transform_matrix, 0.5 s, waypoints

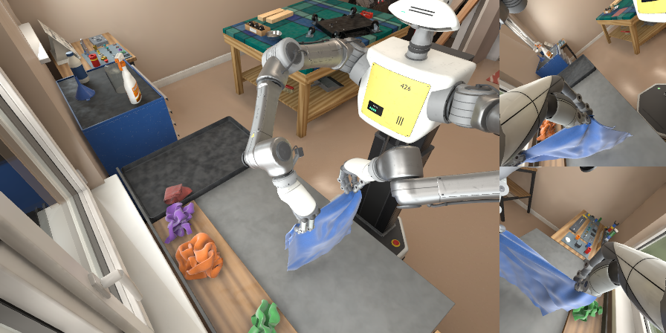R 673 139 349, 0 0 -100, 0 100 0, 0, tips 17 42 135, 26 53 135, 6 53 136, -11 52 131. L 464 140 351, 0 -2 -100, 0 100 -2, 0, tips 17 -43 136, 28 -54 136, 8 -55 136, -11 -51 131. Base. Camera 1027 448 1061, -37 -59 -72, -81 59 -7
right matrix: -1.000 -0.001 -0.001 0.673 -0.001 1.000 0.005 0.139 0.001 0.005 -1.000 0.349; gripper: 0.000; thumb: 0.017 0.042 0.135; index: 0.026 0.053 0.135; middle: 0.006 0.053 0.136; ring: -0.011 0.052 0.131
left matrix: -1.000 -0.001 0.001 0.464 -0.001 1.000 -0.017 0.140 -0.001 -0.017 -1.000 0.351; gripper: 0.000; thumb: 0.017 -0.043 0.136; index: 0.028 -0.054 0.136; middle: 0.008 -0.055 0.136; ring: -0.011 -0.051 0.131
base: 0.000 0.000 0.000

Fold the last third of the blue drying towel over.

right matrix: -1.000 -0.001 -0.001 0.673 -0.001 1.000 0.005 0.127 0.001 0.005 -1.000 0.315; thumb: 0.020 0.067 0.125; index: 0.022 0.041 0.130; middle: 0.006 0.045 0.132
left matrix: -1.000 -0.001 -0.001 0.465 -0.001 1.000 -0.016 0.128 0.001 -0.016 -1.000 0.316; thumb: 0.021 -0.071 0.125; index: 0.022 -0.040 0.130; middle: 0.006 -0.046 0.132; ring: -0.011 -0.052 0.131
